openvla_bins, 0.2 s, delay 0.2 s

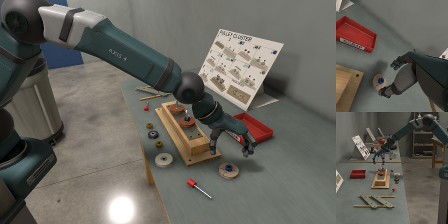R 174 110 619, 7 86 51, 100 -3 -7, 73, tips 16 3 124, 21 91 126, 4 90 125. Base. Camera 505, -7 -86 -51

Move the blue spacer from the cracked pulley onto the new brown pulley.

128 129 128 128 128 128 195 128 128 128 128 128 128 128 128 128 128 128 128
